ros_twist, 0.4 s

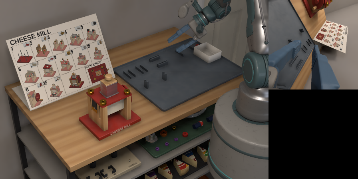R 545 -9 192, 32 75 -59, 62 31 72, 38. Base. Camera -759 1073 1165, 67 -46 -59, -56 -83 1

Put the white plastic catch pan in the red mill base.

twist: {linear: {x: 0.071, y: -0.151, z: 0.012}, angular: {x: -0.41, y: 0.38, z: -0.36}}
gripper: {position: 0.038}
cmd_vel: {linear: {x: 0.000, y: 0.000}, angular: {z: 0.000}}
